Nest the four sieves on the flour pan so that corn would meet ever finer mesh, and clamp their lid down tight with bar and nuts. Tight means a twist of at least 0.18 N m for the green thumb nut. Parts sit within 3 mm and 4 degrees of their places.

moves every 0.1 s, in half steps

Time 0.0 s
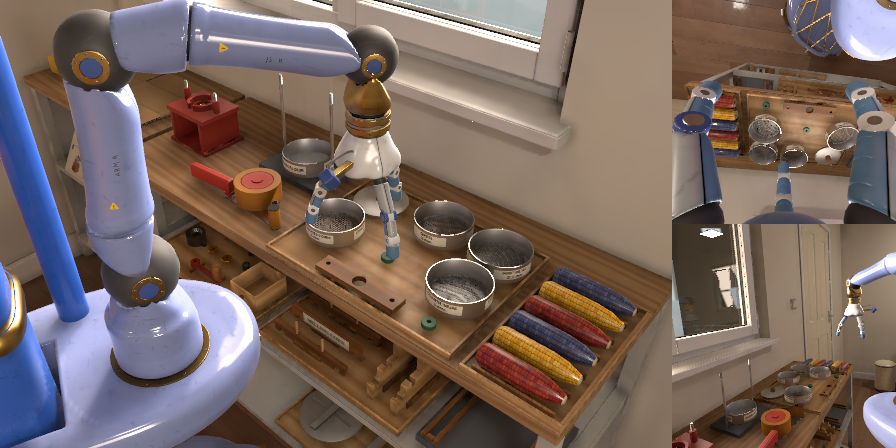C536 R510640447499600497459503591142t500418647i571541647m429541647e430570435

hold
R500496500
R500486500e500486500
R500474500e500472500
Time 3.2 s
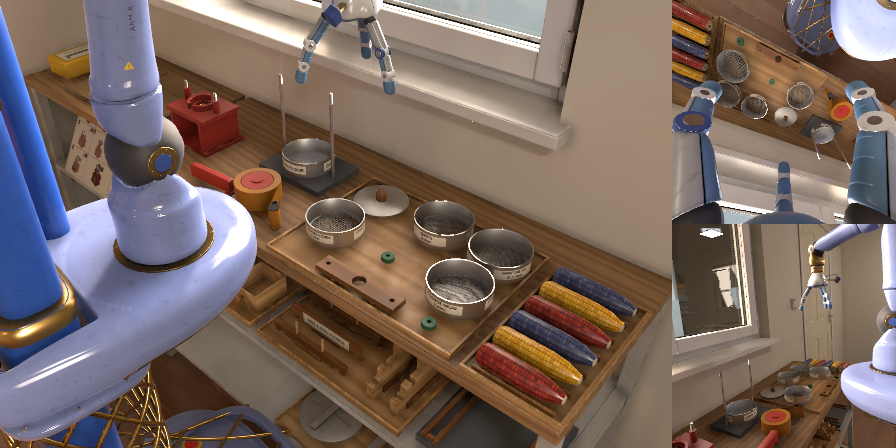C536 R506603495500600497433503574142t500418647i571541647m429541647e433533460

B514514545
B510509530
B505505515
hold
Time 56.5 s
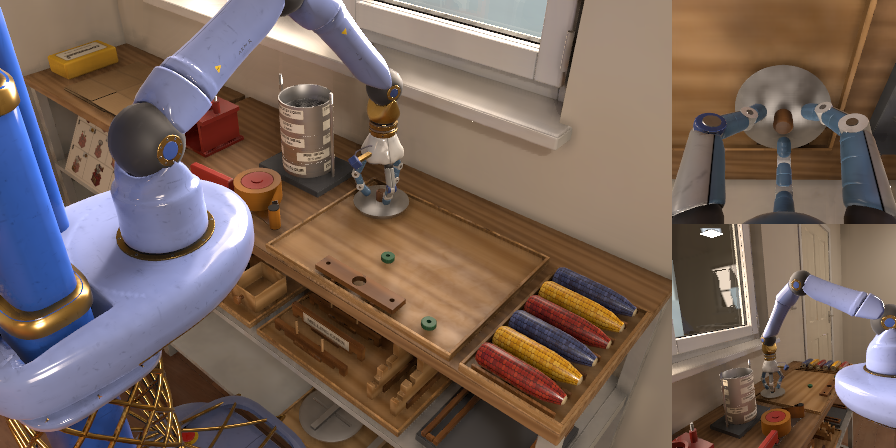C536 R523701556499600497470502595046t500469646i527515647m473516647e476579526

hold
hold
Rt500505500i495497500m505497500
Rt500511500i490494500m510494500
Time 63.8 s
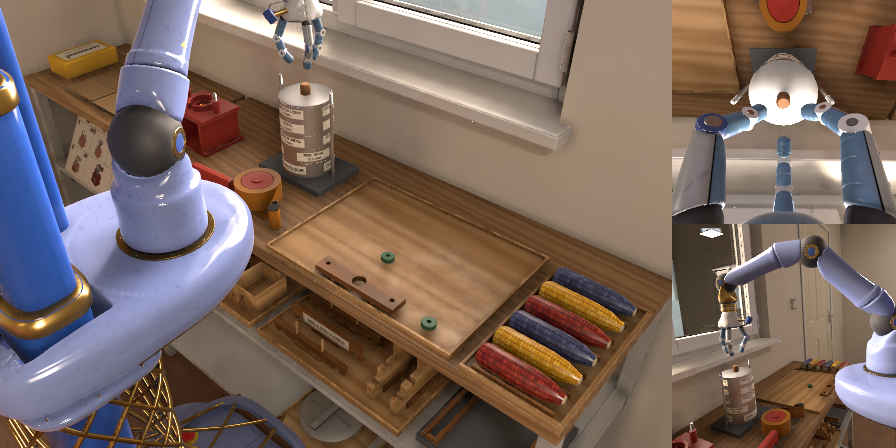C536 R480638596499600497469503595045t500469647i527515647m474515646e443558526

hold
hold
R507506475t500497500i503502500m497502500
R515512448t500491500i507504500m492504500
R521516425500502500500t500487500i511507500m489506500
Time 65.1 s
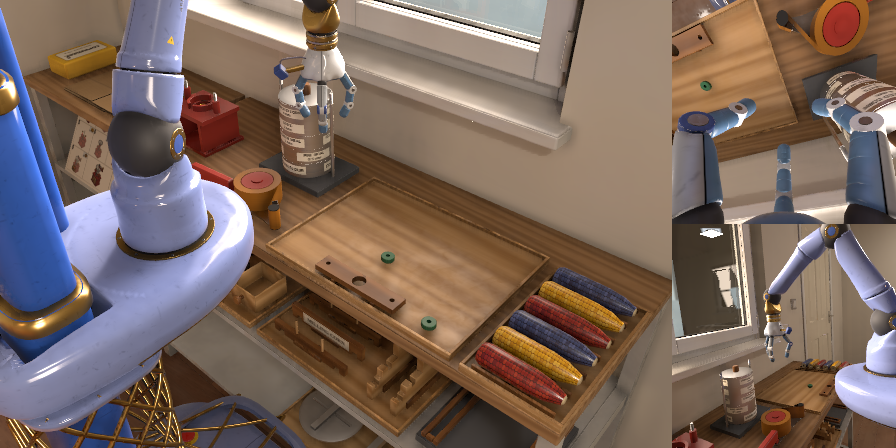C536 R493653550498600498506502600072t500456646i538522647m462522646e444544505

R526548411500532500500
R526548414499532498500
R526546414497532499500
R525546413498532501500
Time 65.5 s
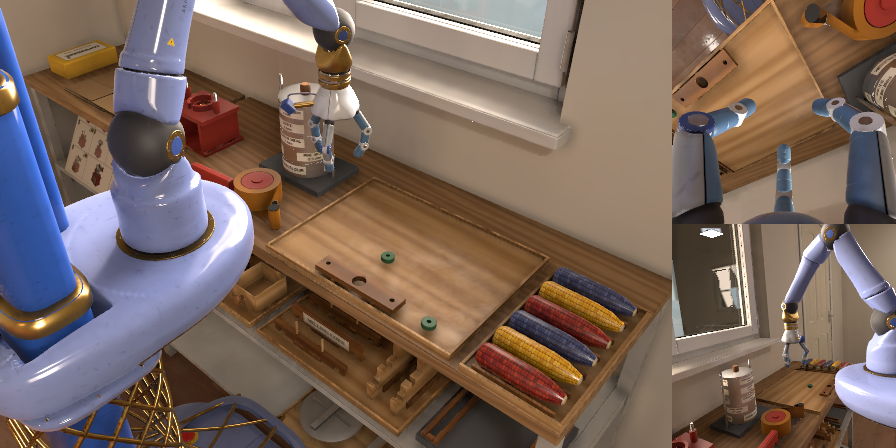C536 R499664531497600498531503595072t500456646i538522647m462522646e449544503

R525546413500532500500
R523546414499532498500
R523548414499532498500
R522548412500532500500e548520496
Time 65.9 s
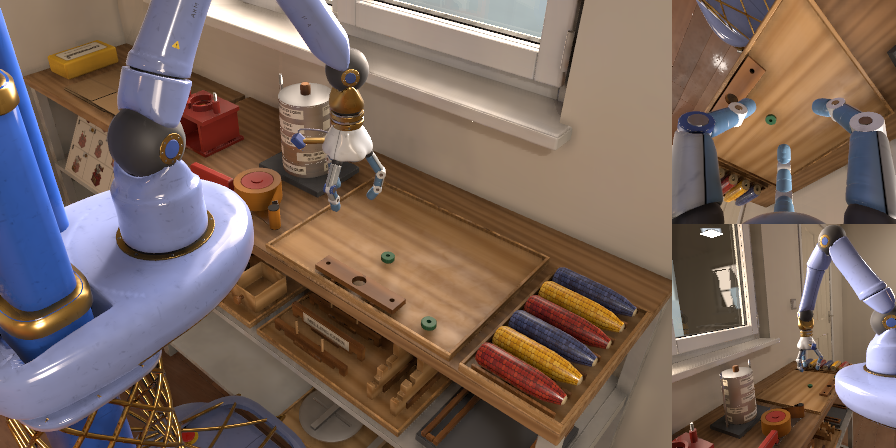C536 R504674511497600499553502585072t500456646i538522647m462522646e458546502

R522546412500530500500e552520491
R523546416499522498500
R520548423499512498500
R515550441
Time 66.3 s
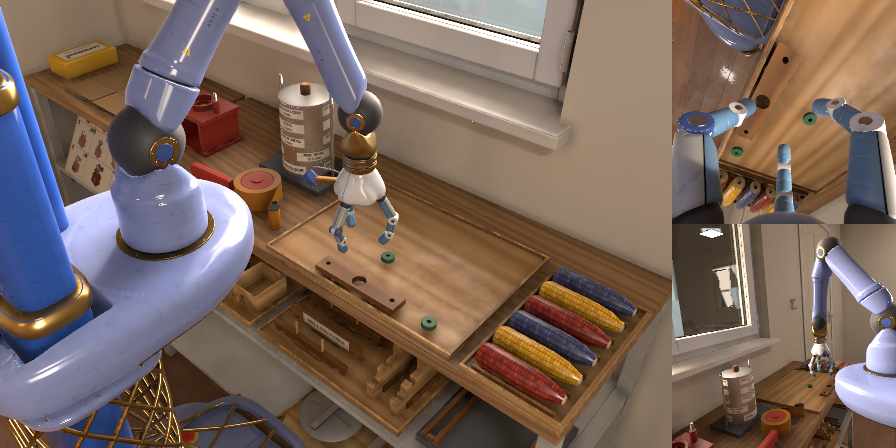C536 R509684495497600500566502575072t500456646i538522647m462522646e471551498

R510550459
R504544478500500500500
R502534492
R499518498
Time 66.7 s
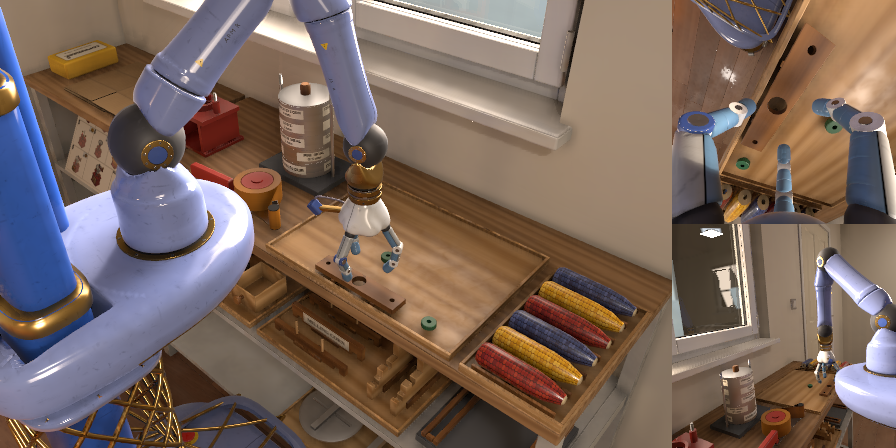C536 R511695487497600499567503574072t500456646i538522647m462522646e482557494

hold
hold
hold
R500518500500502500500
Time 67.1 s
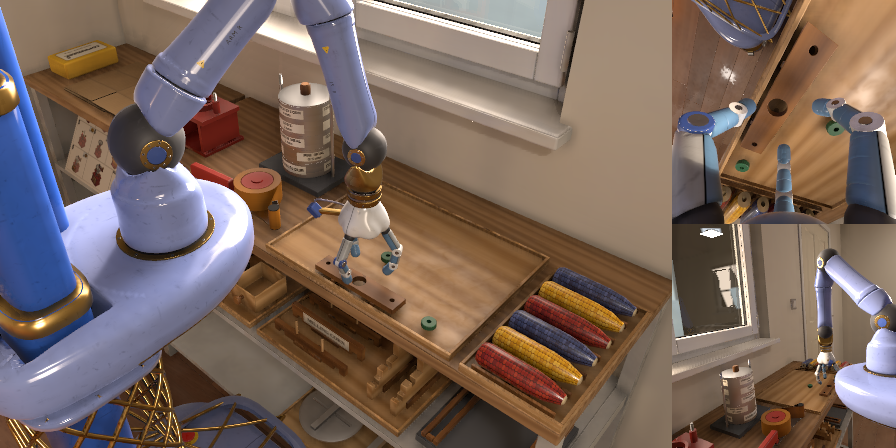C536 R511696487497600499567502574072t500456646i538522647m462522646e482557493

R499534498
R500532500
R498522501
R497512499
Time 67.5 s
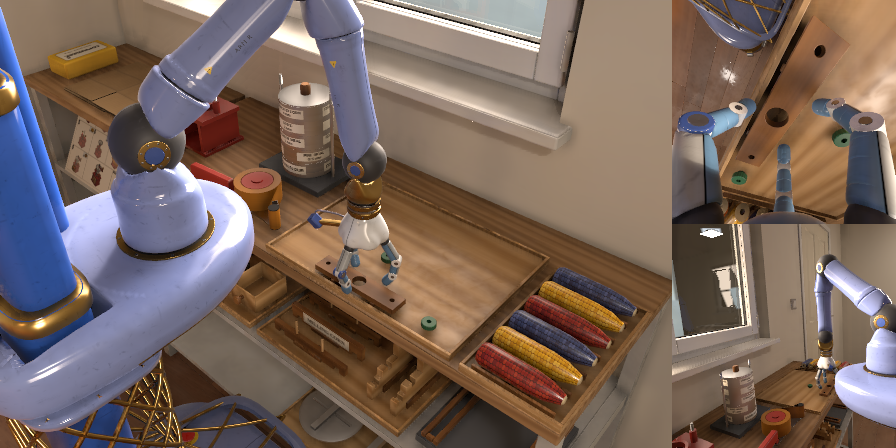C536 R510702487497600499568503574072t500456646i538522647m462522646e488562492

hold
hold
hold
Rt500514500i491495500m509495500
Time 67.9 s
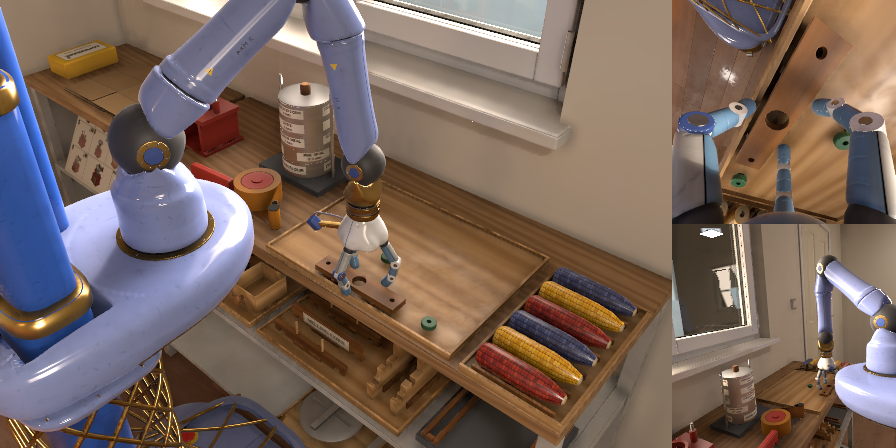C536 R510703487497600499568503574072t500456646i538522647m462522646e488562491

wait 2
Rt500507500i496497500m505497500
Rt500510499i495495500m505495500
Rt500513498i494493499m506494499
Rt500515496i493491498m507492498
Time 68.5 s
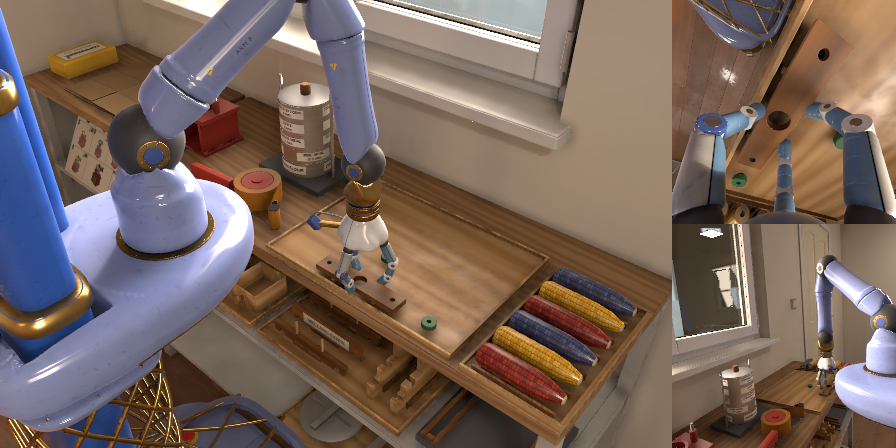C536 R510703487497600499568503574053t500468648i530519647m470519647e488562491

Rt500516495i493489497m507490498
Rt500518493i493488496m507489497
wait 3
R501478502
R499452503
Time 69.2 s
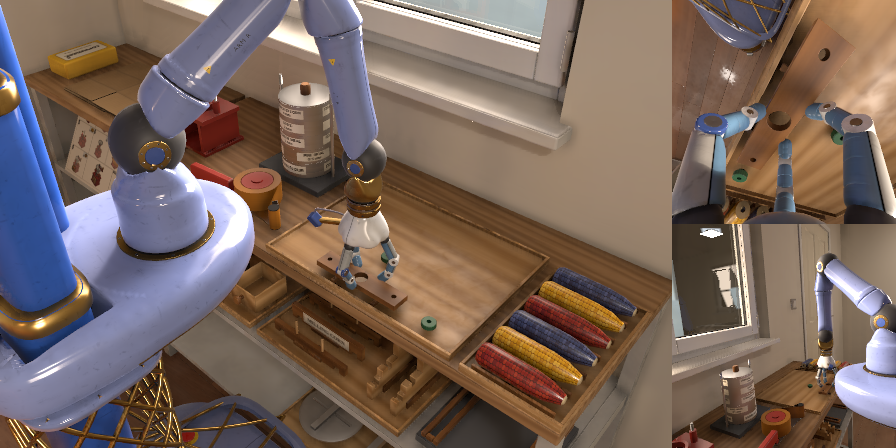C536 R510699487497600500568502574052t500468647i530519647m471519647e486561492

R494432516
R492420530
R487420552
R483426570
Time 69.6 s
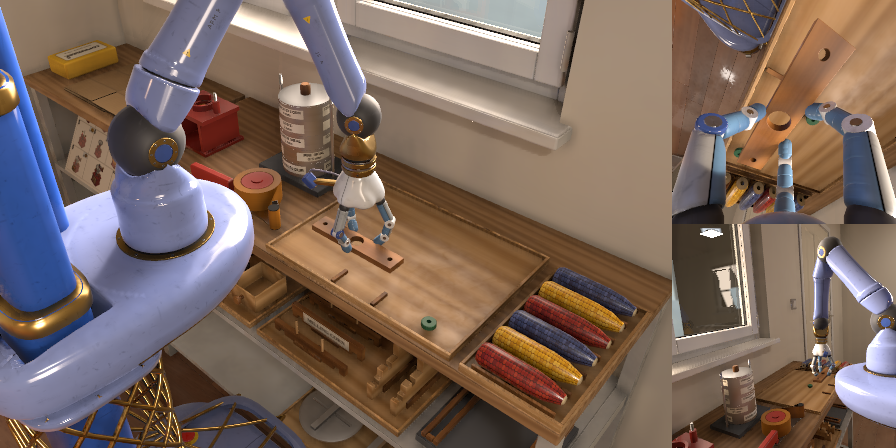C536 R508682496497600500568502574052t500468647i530519647m471519647e470550497

R481432578
R481434581
R481434581e430480514
R480432580
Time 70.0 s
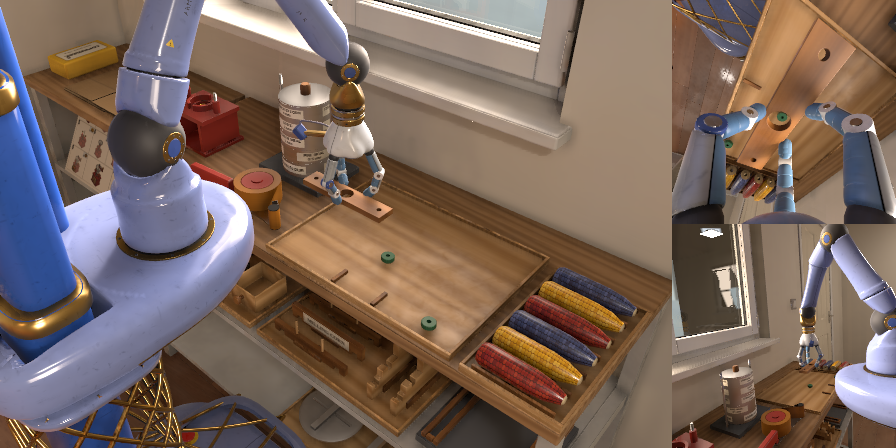C536 R504667513497600500568502574052t500468647i529519647m471519647e453544501

R482430580
R484430579
R482432580
R480434584500498500500
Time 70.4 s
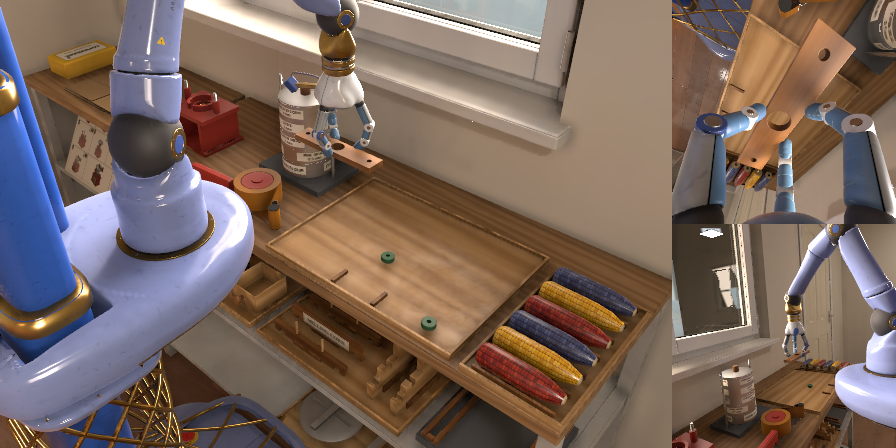C536 R500652531497600499568502574051t500468647i529519647m471519647e443541500

R478442588
R476450592
R472466597
R471480603
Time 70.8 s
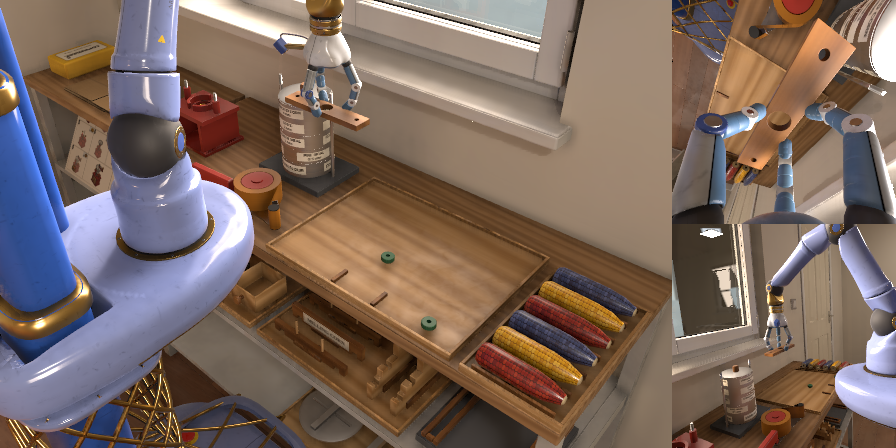C536 R495643549497600499567503574051t500468647i529519647m471519647e439542504

R472492604e488528557
R474498603
R475502602
R477504601
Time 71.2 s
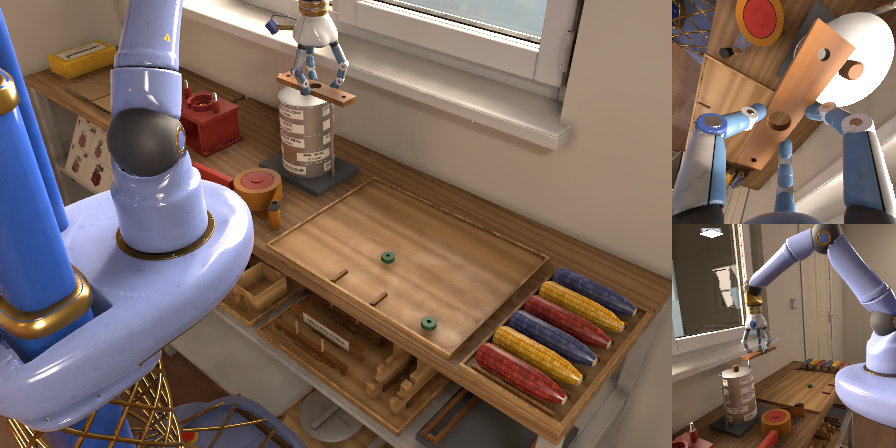C536 R488642575497600498567503574051t500469647i529519647m471519647e437549517

R477504601503498501500
R480502594
R483504577
R483508560
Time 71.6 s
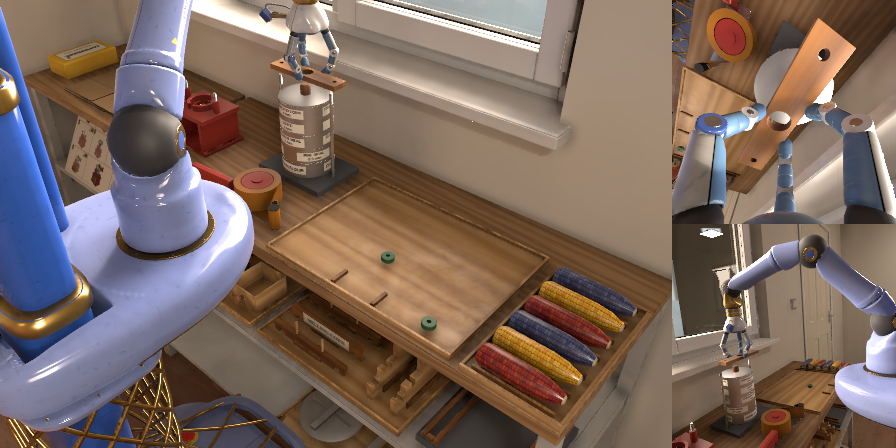C536 R484643592497600499567503575051t500469647i529518647m471519647e438560528

R490516538
R496520519
R500514507
hold
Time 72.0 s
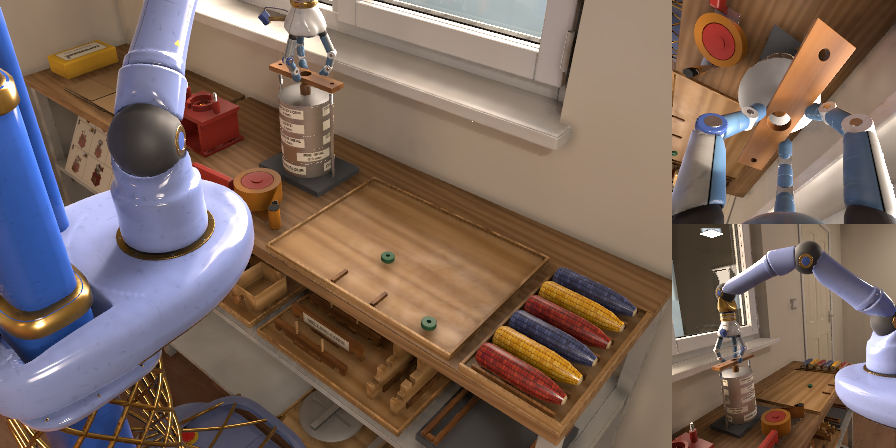C536 R482646598497600499567503575051t500469647i529518647m471519647e438564532

R499500498
hold
hold
R501500497
R499502496500502500500
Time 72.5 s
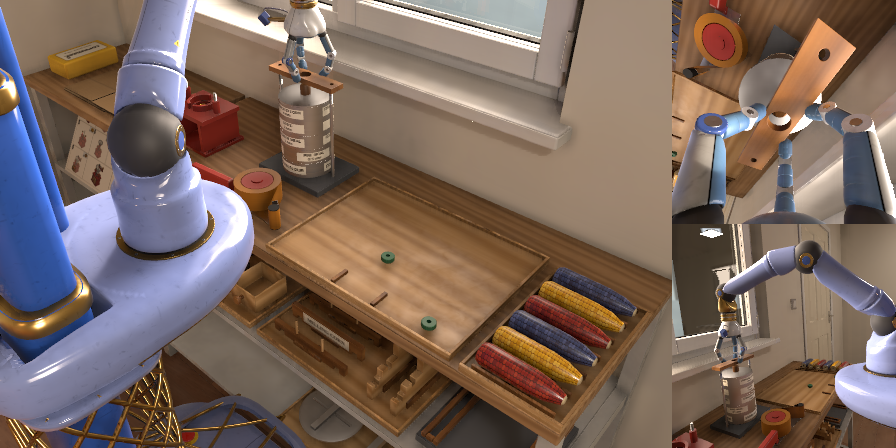C536 R482647598497600499567502575051t500469647i529518647m471519647e438564532

R499504498
R500506500
R502508499
R501510497
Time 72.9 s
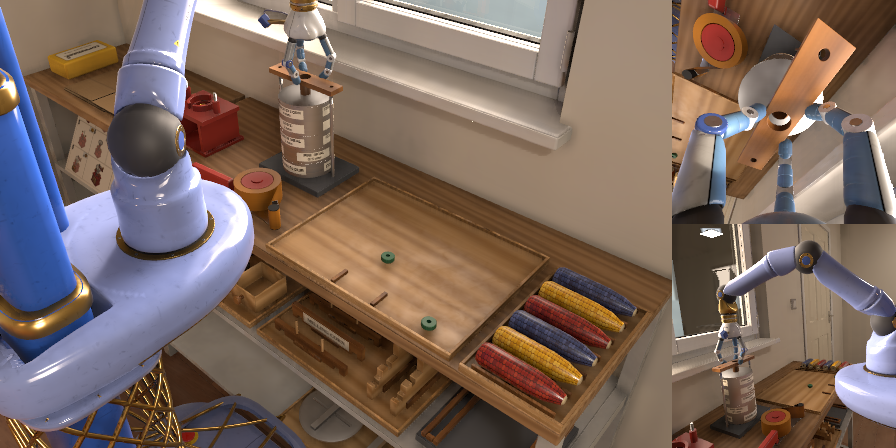C536 R482648597497600500567502574051t500469647i529518647m471519647e438564532

R499510498
R500508500
R500508500
R497510499
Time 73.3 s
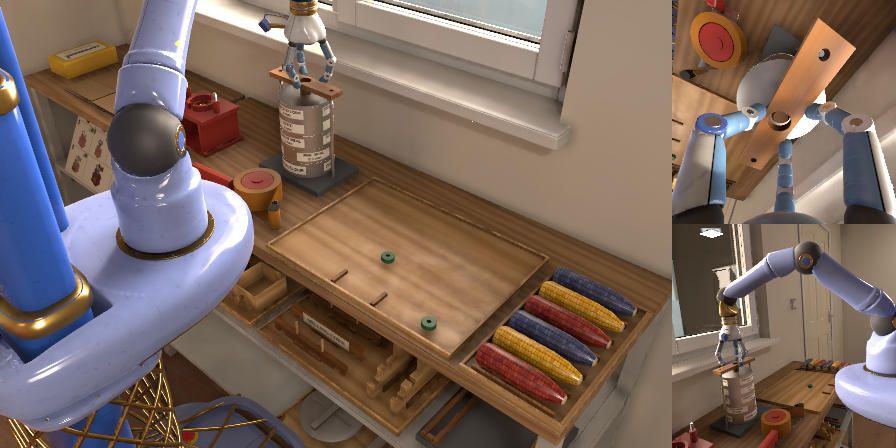C536 R482650597497600499567502574051t500469647i529518646m471519647e438564532

R497510499
R500508500
R500508500
R500510500
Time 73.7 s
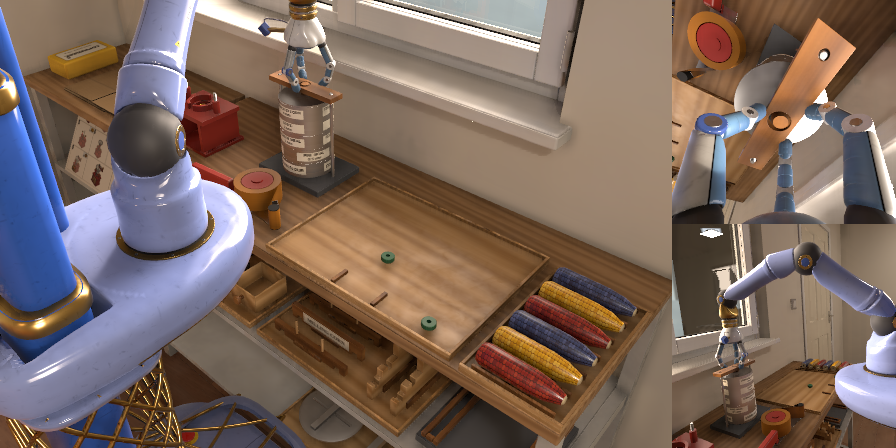C536 R482652597497600500567502574051t500469647i529518646m471519647e438565533

R500508500
R502506499
R502504499
hold
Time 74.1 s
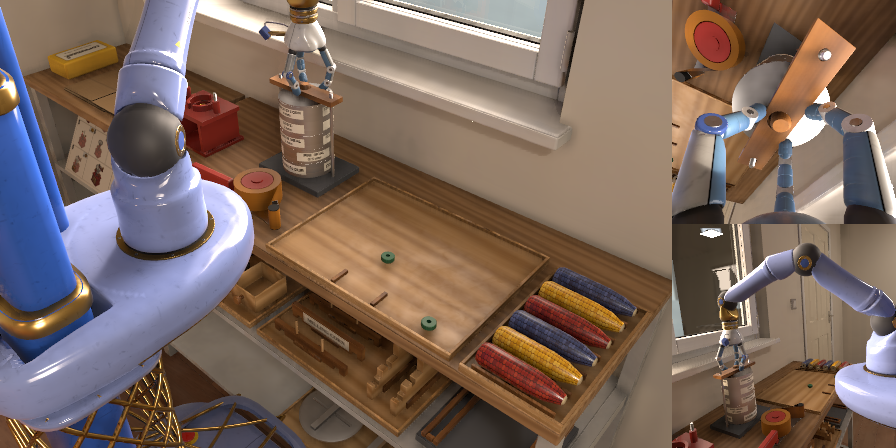C536 R482654597497600499567502574051t500469647i529518646m471519647e438565533

hold
Rt500501499i501499500m499498499
Rt500494502i506502502m493501502
Rt500478504i520510504m480509504
Rt500462502i530515502m467517502
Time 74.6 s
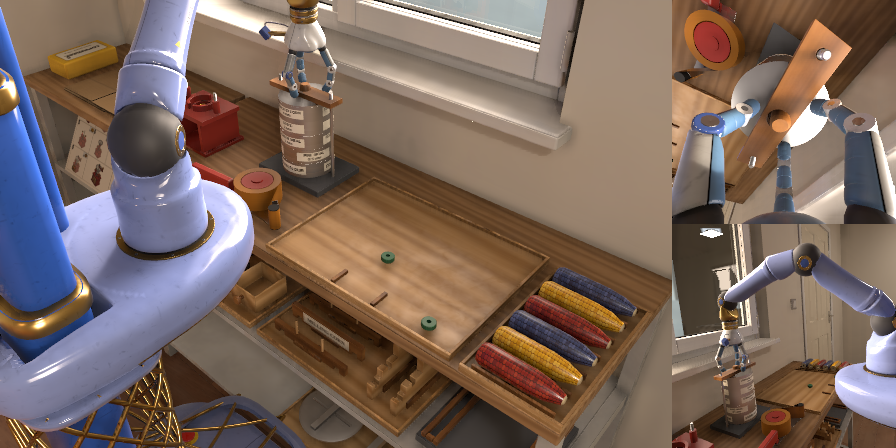C536 R482654597497600500567502574079t500454651i541524650m459524650e438565533

Rt500458497i534519498m466519497
Rt500473495i524514496m476514495
Rt500487496
Ri505503498
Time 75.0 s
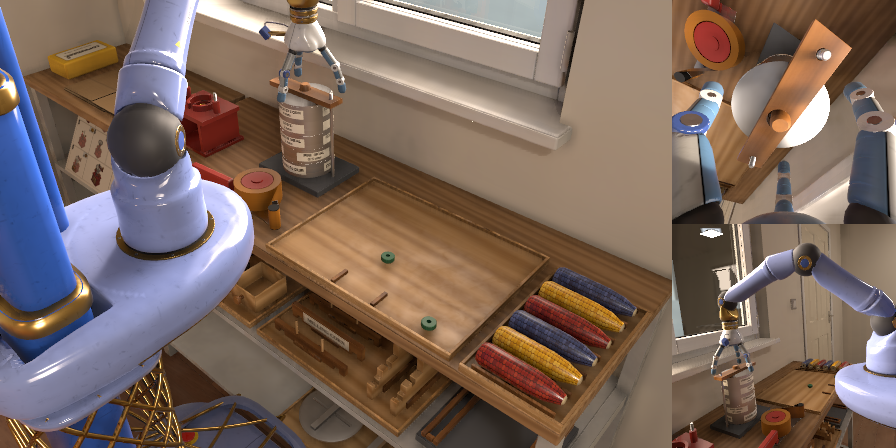C536 R482654597497600500567502574142t500419647i570540647m430540647e438565533

hold
hold
hold
R500474500t500505500i497498500m503498500e493496497
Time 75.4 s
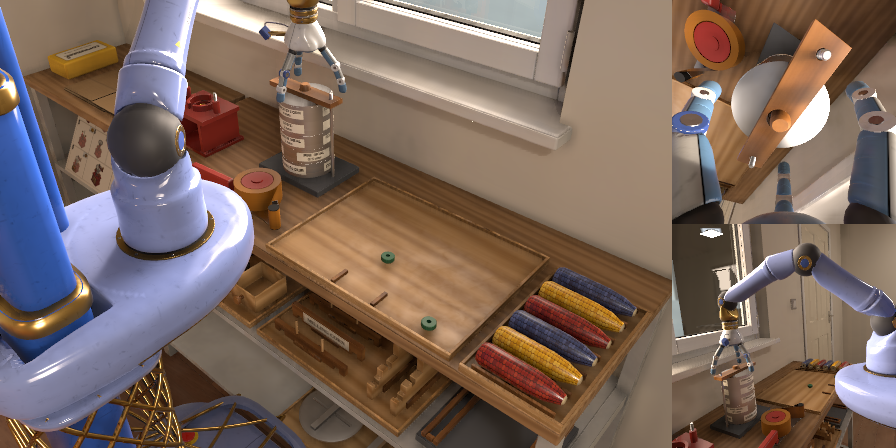C536 R482654597497600499567503574142t500418646i571541646m429541646e438565533

R501448494t500510500i492495500m508495500
R512446468500496500500t500513500i490494500m511494500
R527460440498492501500t500511500i490494500m511494500
R538480421498482501500t500507500i490494500m510494500
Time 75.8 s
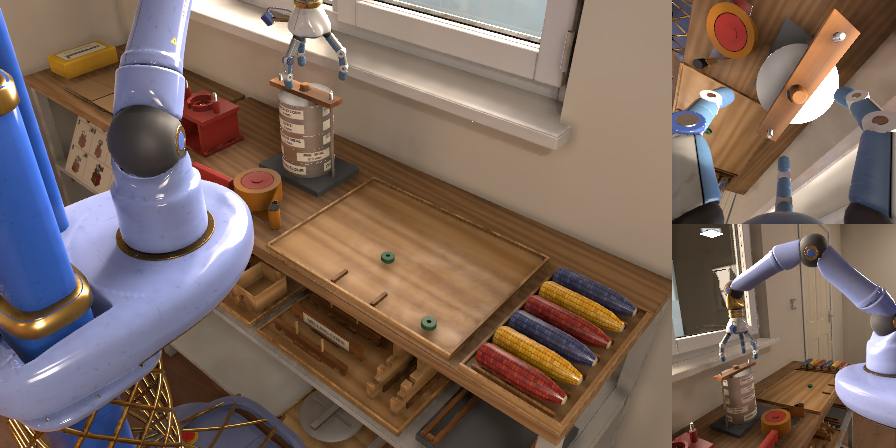C536 R486643588497600500563502577119t500433647i559534647m442534647e438559527

R544496412500474500500t500505500i490494500m511494500
R543506407500470500500t500504500i490494500m511494500
R542516406497468499500t500505500i490494500m511494500
R541528411497468499500t500507500i490494500m510494500
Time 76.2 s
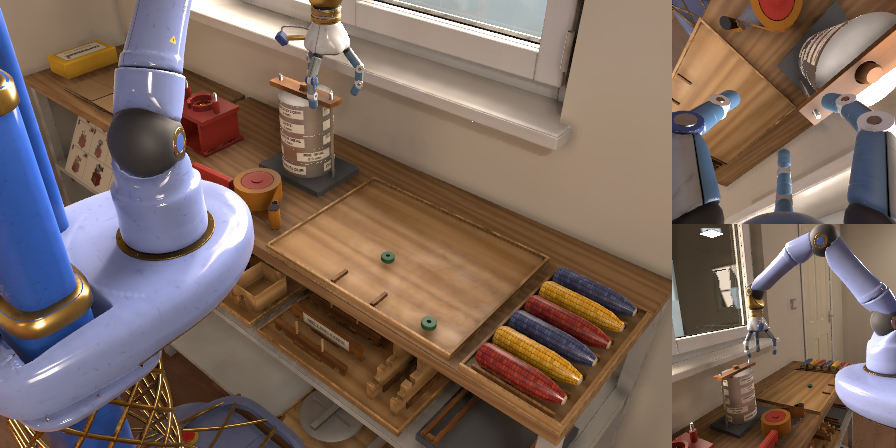C536 R495646568497600499543502590096t500439647i546527647m455526647e442550517

R541538416497468499500t500509500i490494499m510494498e521488478
R542544420497468499500t500509500i490494495m510494494e523494484
R540548424500468500500t500509500i489494491m510494490e530498484
R537552423500468500500t500509500i489494487m511493488
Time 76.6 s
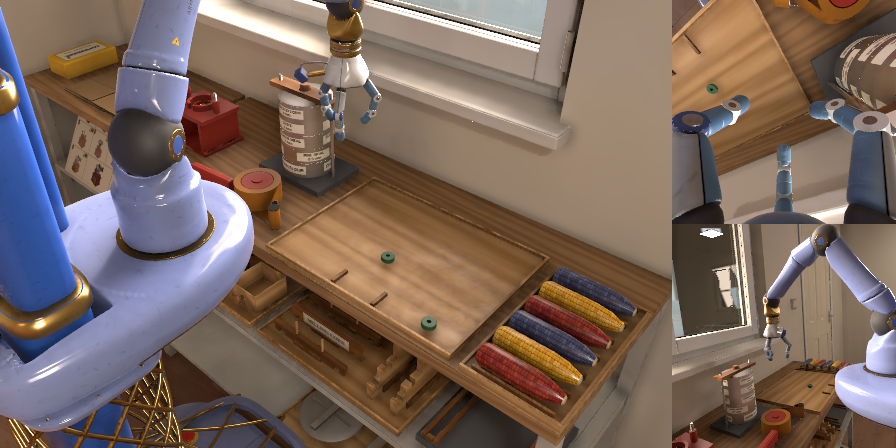C536 R504657550497600498520502598067t500450647i533519640m468518639e448548512

R534556423499468498500t500510496i491495490m504498494
R534560423499468498500t500512492i497498495m504498496
R533562424498468501500t500512489i498499499
R531562425500468500500t500511490m500500499
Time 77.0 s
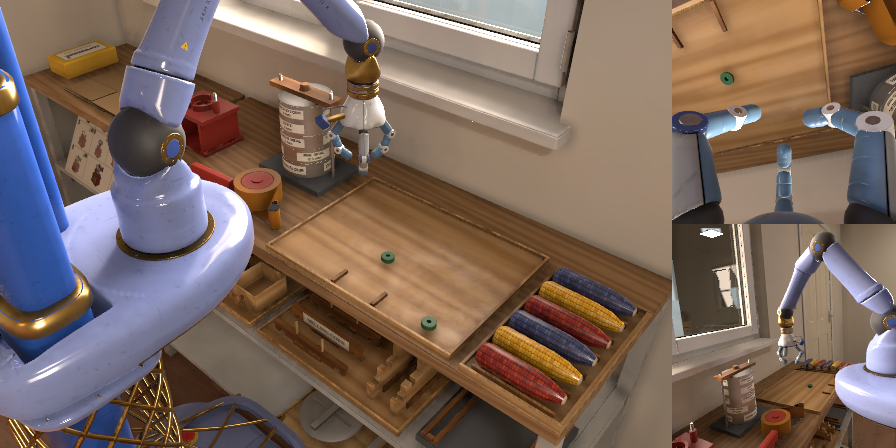C536 R512670533498600497495503600048t500465637i527515633m473516633e458550509

R531562425499470498500t500510497i492495496m507496496
R534558426499470498500t500496503i499500500m501499500
R534558426500470500500t500498500
R532560430500480500500t500501496
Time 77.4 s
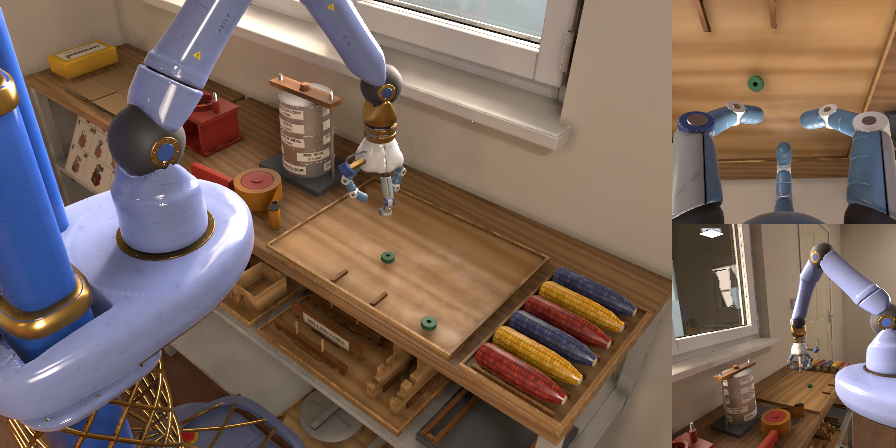C536 R518682518499600497474503597044t500466637i524514632m475514632e472555505

R529562436500488500500t500506496i494496497m507496497
R523560453t500511495i485491491m515491491
R516556467t500501499i501500500m500500499
R508544483t500497500i507504503m493504503
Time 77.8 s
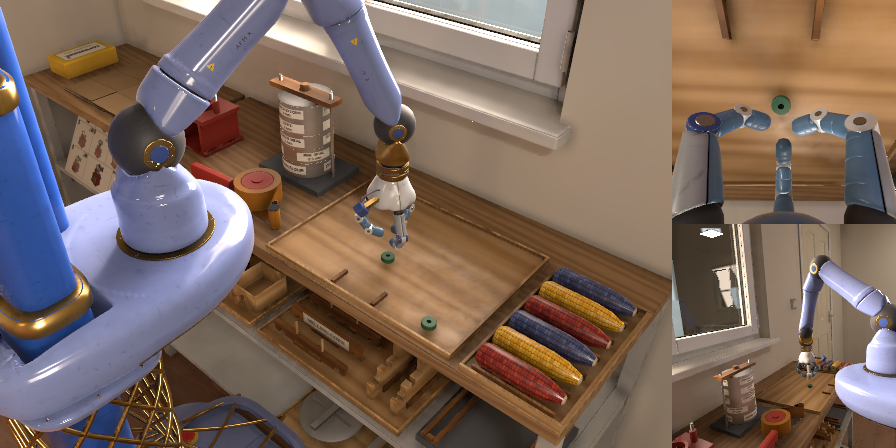C536 R524696507498600497469503595025t500475631i516509628m484509628e484563501

R503534491
R502518496i505503502
hold
hold
hold
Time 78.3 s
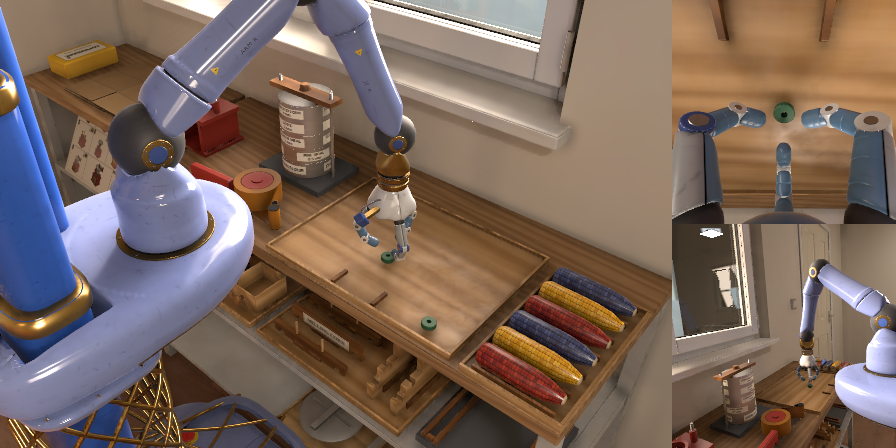C536 R524701506499600497469503595043t500470632i526515632m474514632e487566500

R500500500
R497510499e502508506
R496530498e512520506
R496538498e519524504
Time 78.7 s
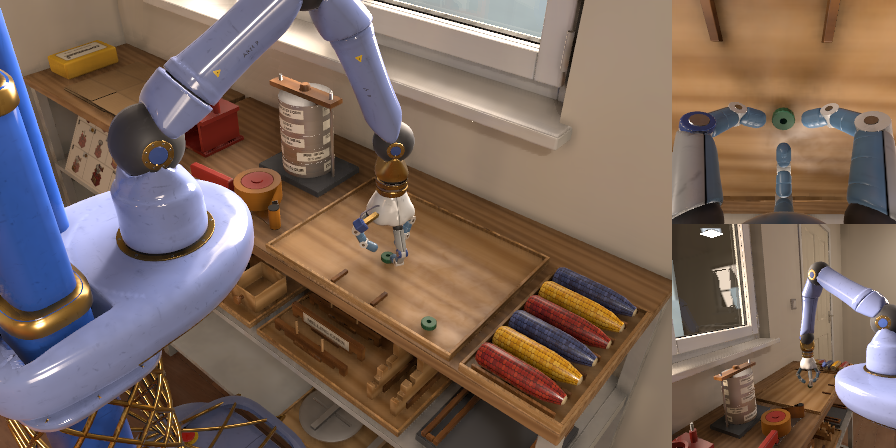C536 R524705506499600496469503595043t500470632i526515632m474514632e488568501

R499532498e518522502
R500520500502500499500e510514500
Re504506499
hold
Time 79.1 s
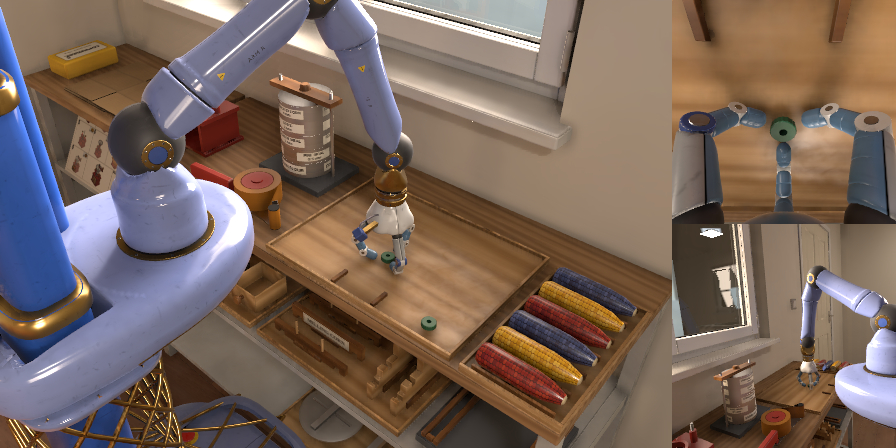C536 R524708506499600497469502595043t500470632i526515632m474514632e491572502

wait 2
Rt500507500i495497500m505498500
Rt500512500i491495500m510495500
Rt500503499i497498498m503498498
Rt500507496i489494494m511494494
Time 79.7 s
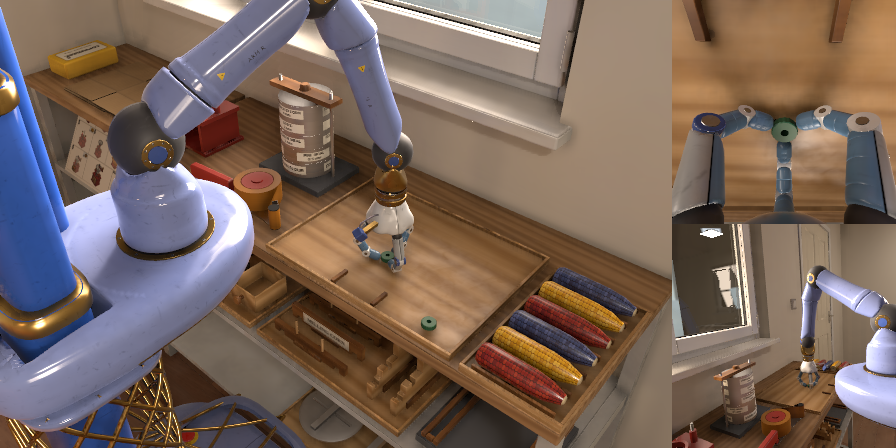C536 R524708506499600497469502595030t500478632i520512633m480512633e491572502

Rt500501500i497498500m503498500
Ri498499502m502499502
Rt500502498i494497497m505497497
Rt500510493i484491488m515491488
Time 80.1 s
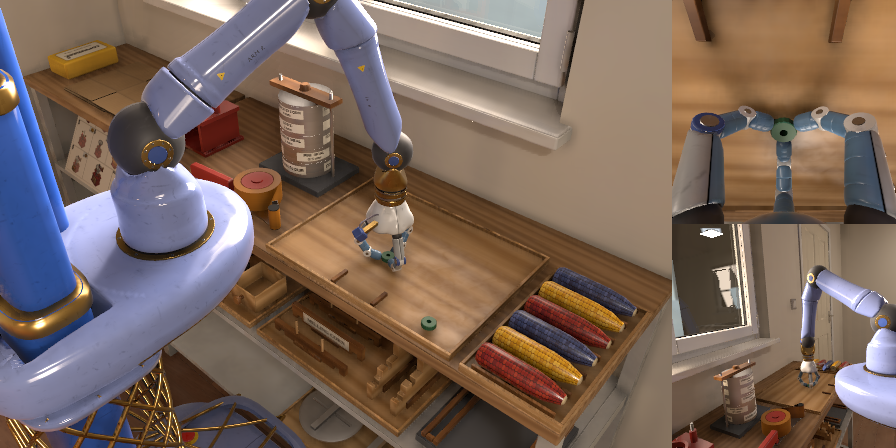C536 R524708506499600497469502595025t500479632i517510632m483510632e491572502

Rt500514490i480488482m520489483
Rt500512492i483490486m518491486
Rt500511494i486491490m517492488
Ri487492491
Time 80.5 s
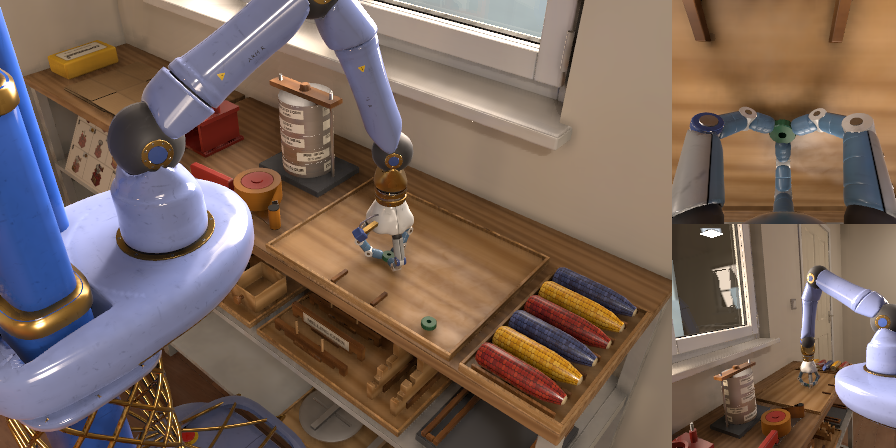C536 R524708506499600497469502595021t500480630i515509629m483508630e491572502

Rt500510494
R500490500i488492492m516493489
R500470500t500509494
R497450507500492500500t500509495m515493489
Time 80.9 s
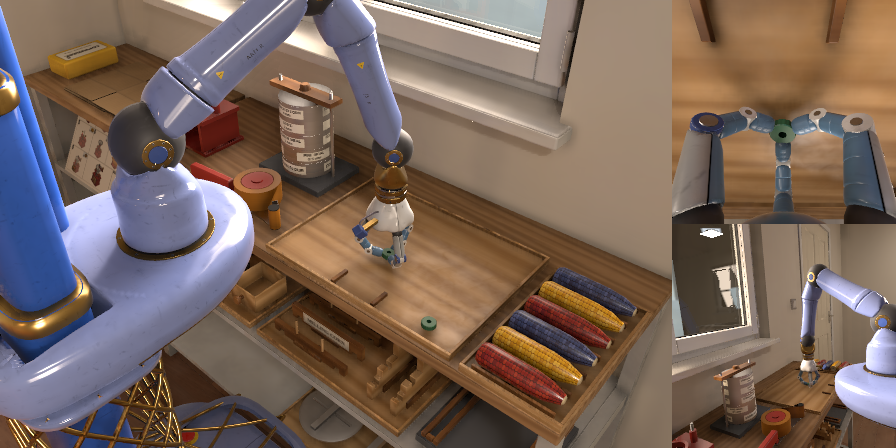C536 R524706506499600497469502595021t500480630i515509629m483508630e489569501

R491434523500478500500i488492492
R485430542500462500500
R479430558498446501500
R477432569498438501500
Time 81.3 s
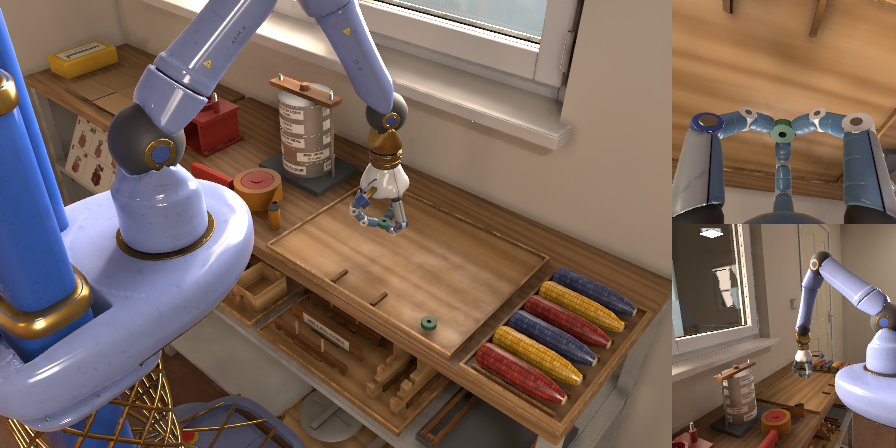C536 R521692512500600497449502586022t500480630i515509629m483508630e479559502

R477434572500436500500i489493493m515493490
R476434570500434500500
R474434571498434501500t500508496
R474434571498436501500
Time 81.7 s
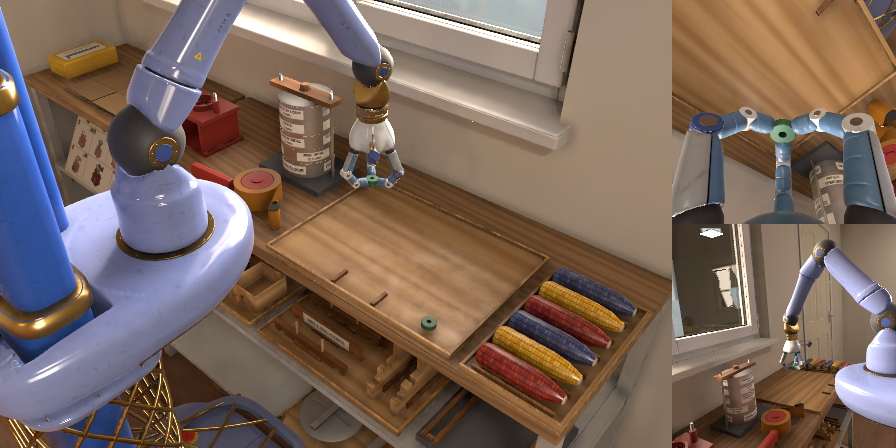C536 R516677528502600497414503551022t500480630i515509630m484509630e469552502

R474432571501436502500m514494490
R474432571501434502500
R474434569500436500500e475488503
R473434570500436500500
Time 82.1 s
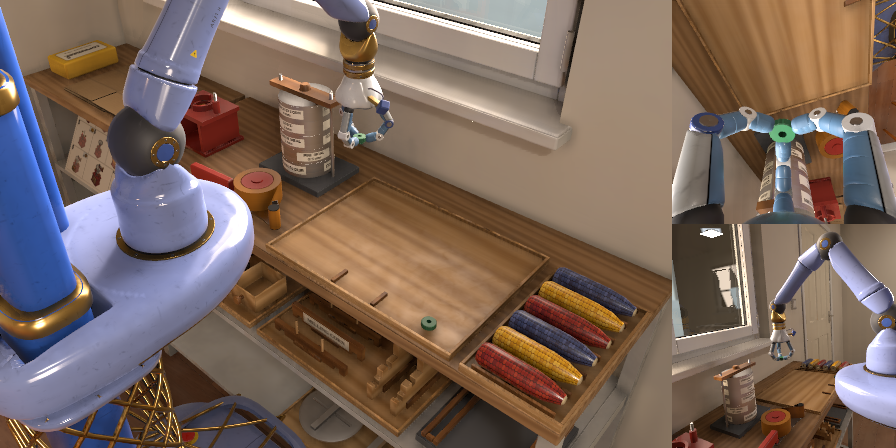C536 R509660545503600498400503496022t500480631i515509630m484509630e463548501

R471432571499434503500i490493493
R471436571499436503500
R470444576500436500500
R469456582500444500500
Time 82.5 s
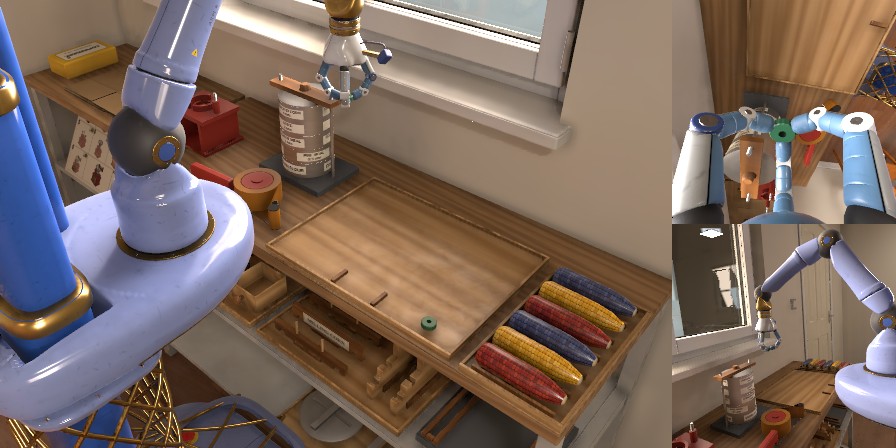C536 R504648560504600499411503454022t500480631i516508630m484509630e461548503

R469472582501456502500
R472488575501470502500
R478500564
R485510545
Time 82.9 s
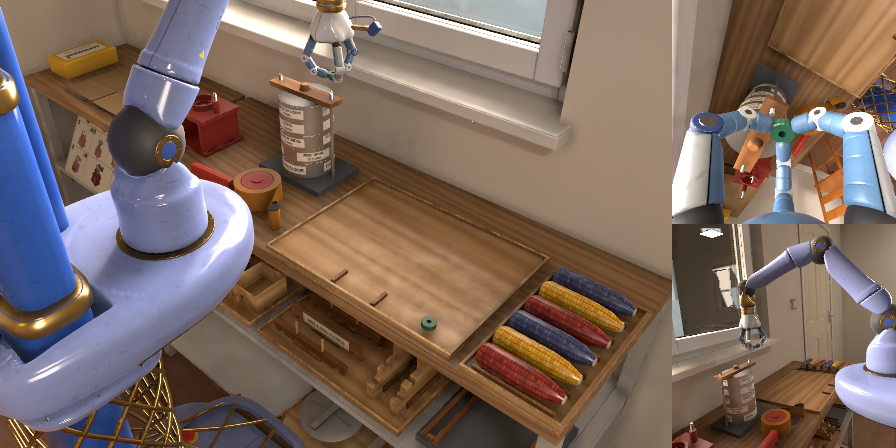C536 R497643578503600500429502429022t500480631i516508630m484509630e462553511

R491520523502500499500
R497520509
hold
hold
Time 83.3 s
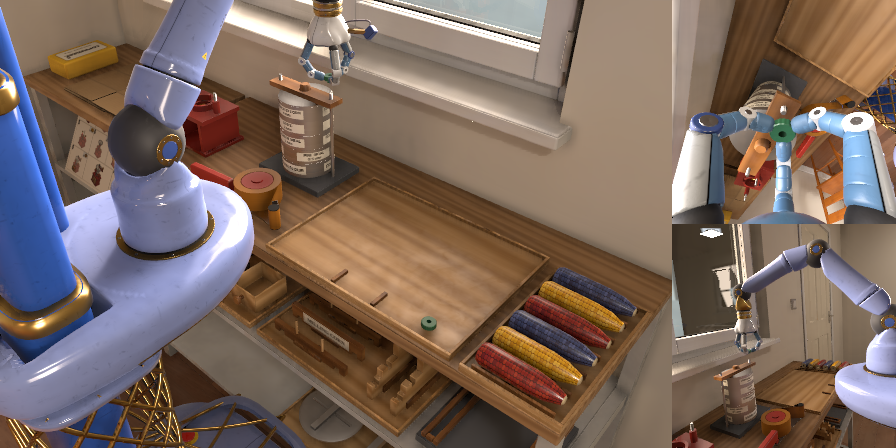C536 R496646582504600500429503429022t500480631i516508630m484509630e462555513

hold
R500502500
R502506499
R503508498
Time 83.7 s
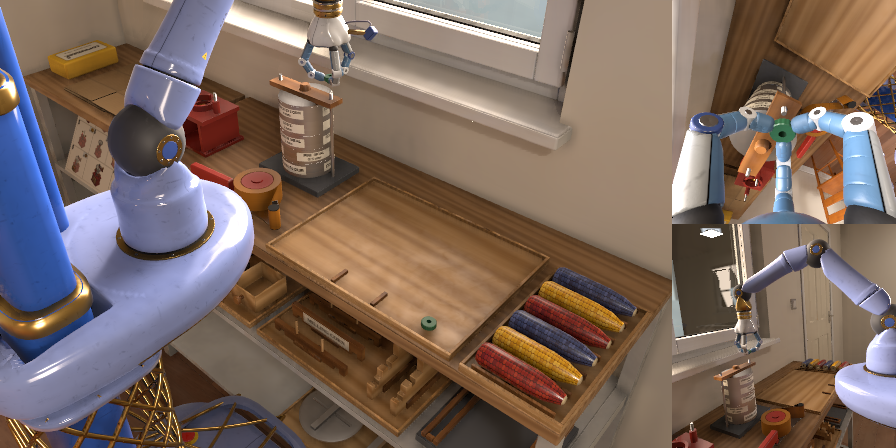C536 R496647582504600500429503429022t500480631i516508630m484509630e462555513

R503510498i489494494m513492490
R502510499
R501510497
R501510497
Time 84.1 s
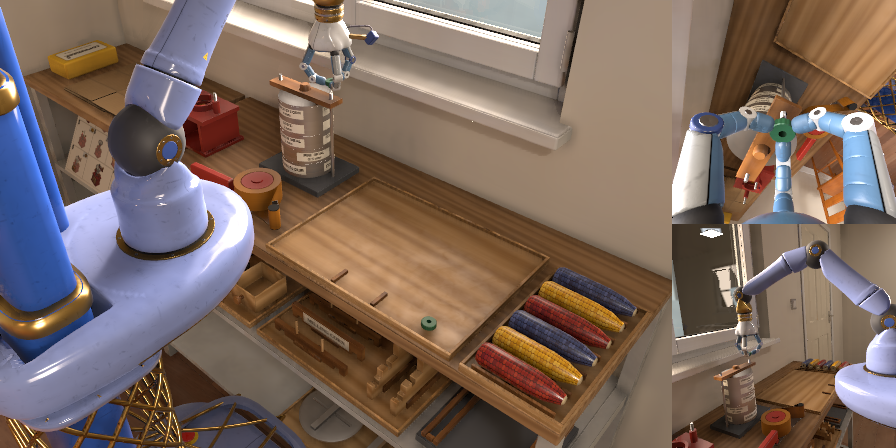C536 R496649581504600500429503429022t500480631i516508630m484509630e463556514

R500508500
R501508502
R501510502
R500510500
